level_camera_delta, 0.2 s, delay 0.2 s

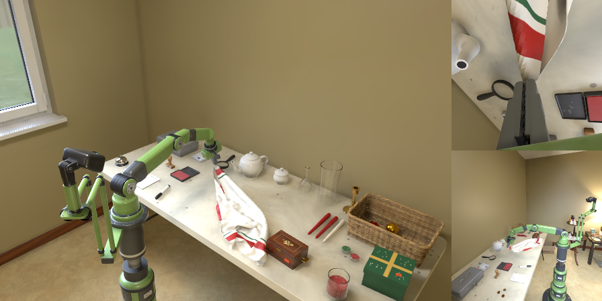R -57 1033 1859, 16 94 31, -73 33 -60, 2. Camera 1153, 0 45 89, 100 0 0

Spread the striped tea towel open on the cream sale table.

R483555542522529505501
